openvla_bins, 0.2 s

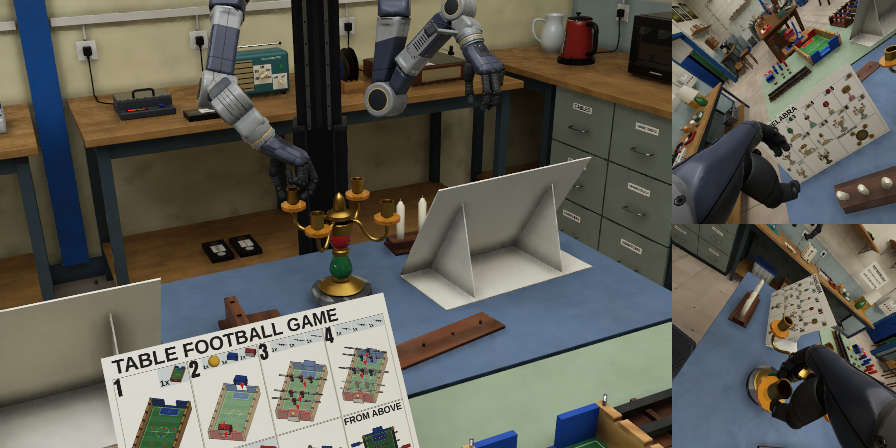R -94 -68 1648, 4 93 37, 99 -8 9, 31, tips 15 24 124, 24 69 125, 6 70 125, -10 40 66, -21 39 59. L 344 -292 1810, 3 92 39, -46 -33 82, 44, tips 15 -17 124, 24 -76 125, 6 -76 125, -10 -40 66, -22 -39 60. Base. Camera 811, -3 -92 -39

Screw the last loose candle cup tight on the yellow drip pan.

128 128 128 127 128 128 81 128 128 128 128 128 128 128 128 128 128 128 128 128 128 128 128 128 128 128 128 128 116 128 128 128 128 128 128 128 128 128 128 128 128 128 128 128 128 128 128
